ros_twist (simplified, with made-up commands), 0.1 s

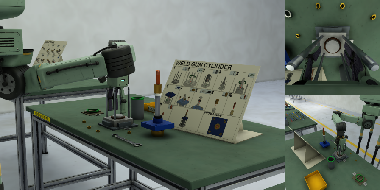R 665 64 75, 0 0 -100, 1 100 0, 69. Base. Camera -196 -1355 408, 56 81 -17, 82 -57 0

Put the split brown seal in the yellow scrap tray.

twist: {linear: {x: 0.003, y: 0.000, z: -0.074}, angular: {x: 0.00, y: 0.00, z: 0.00}}
gripper: {position: 0.069}
cmd_vel: {linear: {x: 0.000, y: 0.000}, angular: {z: 0.00}}
